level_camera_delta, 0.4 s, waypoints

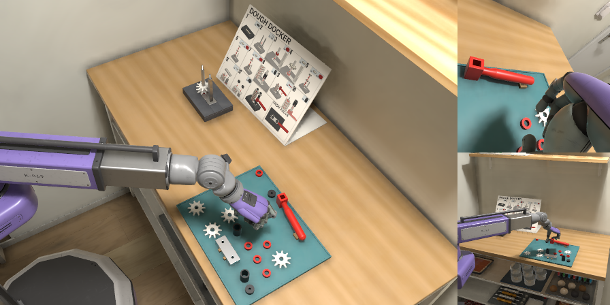R 70 1077 638, -1 100 0, 97 1 -23, 16, tips 17 23 104, 17 73 106, 6 36 87, -9 31 78, -18 32 70. Base. Camera 1172, 0 78 63, 100 0 0

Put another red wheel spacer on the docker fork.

R529527396500514500499t500500500i500500500m500500501r500500499l500500500
